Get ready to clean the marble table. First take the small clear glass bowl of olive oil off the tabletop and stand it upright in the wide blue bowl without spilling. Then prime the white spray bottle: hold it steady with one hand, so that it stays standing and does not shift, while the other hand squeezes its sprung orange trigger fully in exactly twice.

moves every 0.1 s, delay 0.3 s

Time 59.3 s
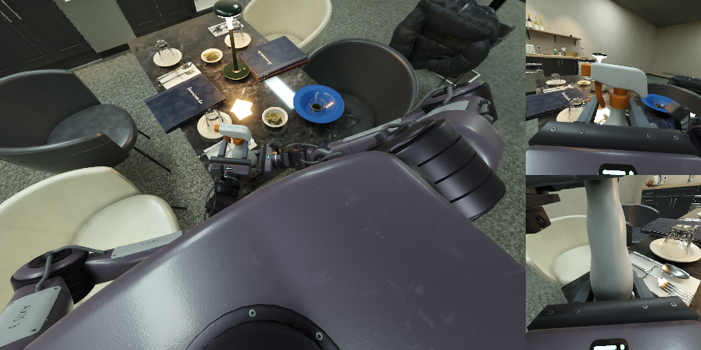C566 R483649328406534507508500600056e602572317 L484615332508500600600500492050e410598238

hold
L501496498
hold
hold
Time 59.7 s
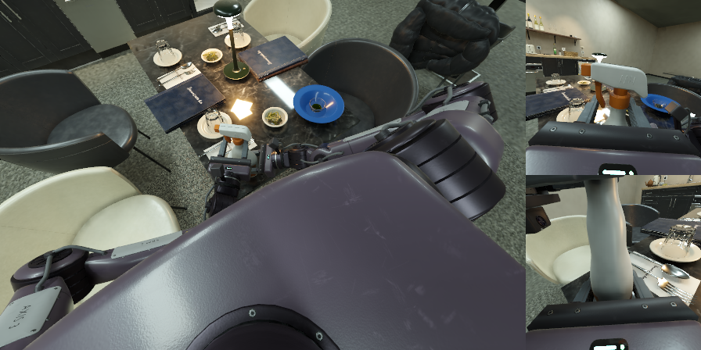C566 R483649328406534507508500600056e602572317 L484615332508500600600500492050e410598238

hold
L500497498500500500507
hold
L499497499501500500514
L499497499501500499504
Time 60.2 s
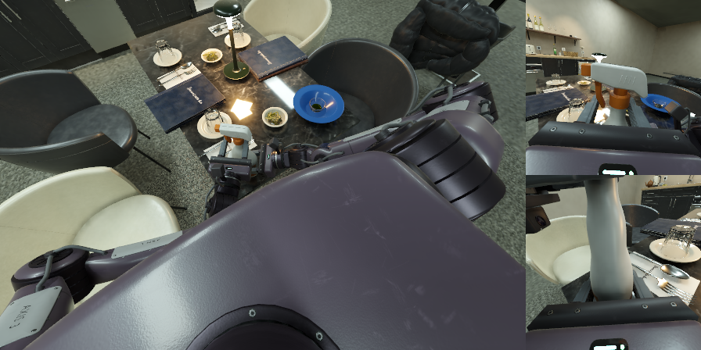C566 R483649328406534507508500600056e602572317 L484614332508500600600500492050e410598238

hold
hold
hold
hold
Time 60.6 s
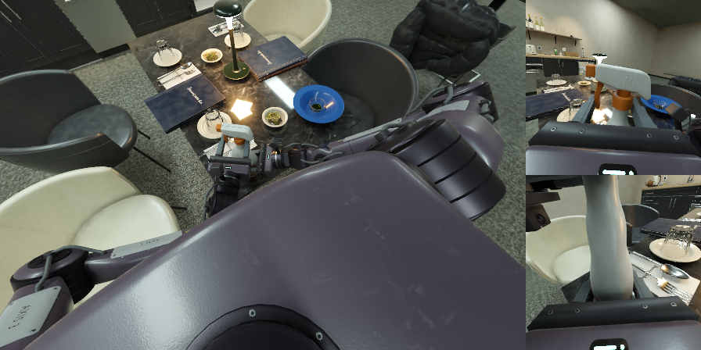C566 R483649328406534507508500600056e602571317 L484613332508500600600500492065e410598238

L500501498500500501500
hold
hold
L499500499500500501503
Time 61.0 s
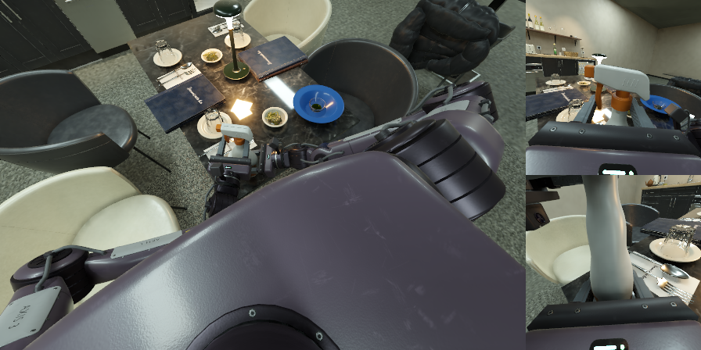C566 R483649328406534507508500600056e602572317 L484614332508500600600499492058e410598238

L498500499500500501513
L498500499
L498500499500500500524
hold
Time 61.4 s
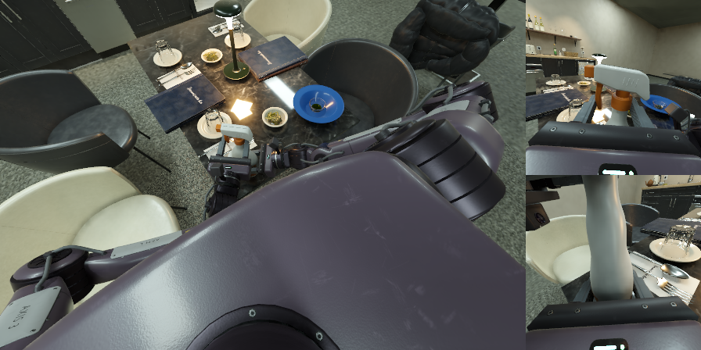C566 R483649328406535507508500600056e602572317 L484614332508500600600500492058e410598238

L499499499500500501518
hold
L499499498500500500505
L498499495
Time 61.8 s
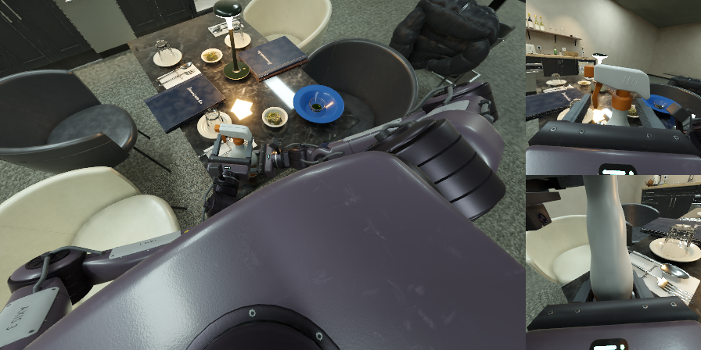C566 R483649328406535507508500600056e602572317 L483614332508500600600500492088e409598238

L498499491501500500505
L497499488
L497499486500500500505
L497499484
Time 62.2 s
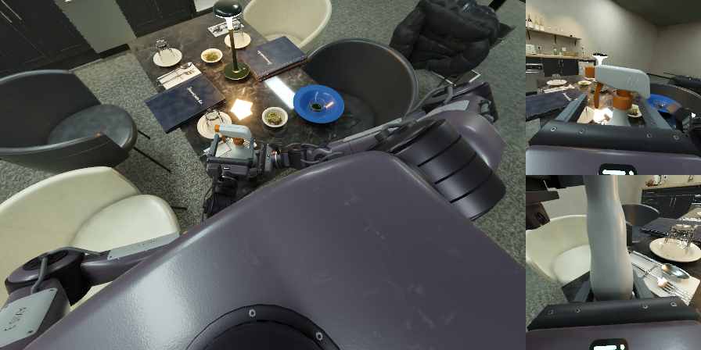C566 R483649328406535507508500600056e602572317 L483614331508500600600500492100e409597237

L496499482500500500505
L495499481e496507481
L496500481e497510475
L496500480e497506479
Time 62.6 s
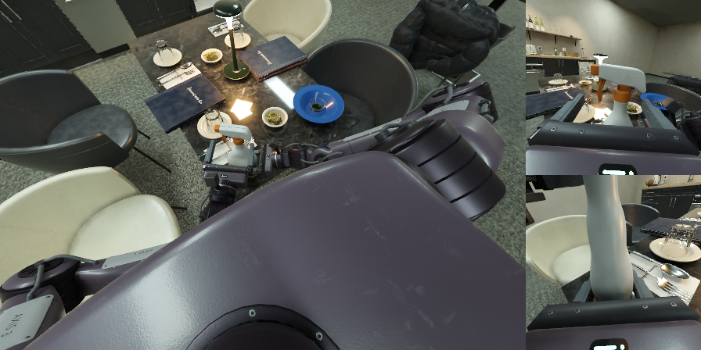C566 R483649328406535507508500600056e602572317 L481614325509500600600500491110e407598234

L496499480e497504480
L496499480e497505477
L496499481e497503480
L496499483e497501484
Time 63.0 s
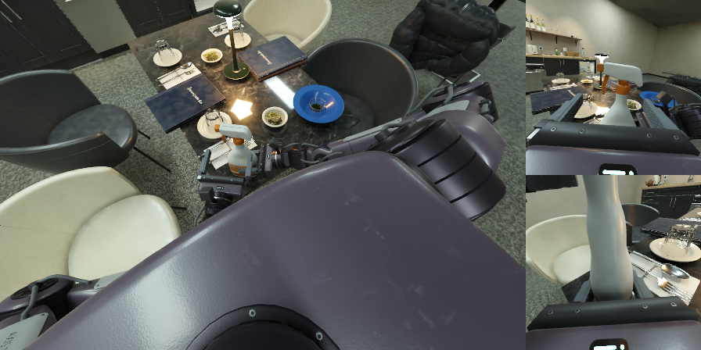C566 R483649328406535507508500600056e602572317 L480614317509500600600500491110e406601225

L497500485e498501485
L497500488e499502486
L498499490e500502488
hold
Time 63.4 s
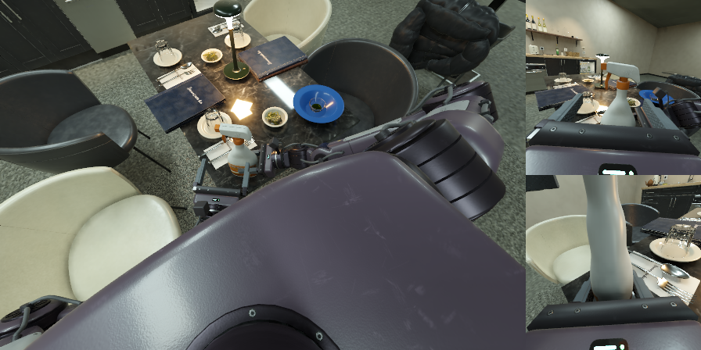C566 R483649328406535507508500600056e602572317 L478614309508500600600500492110e404602216

hold
hold
hold
hold
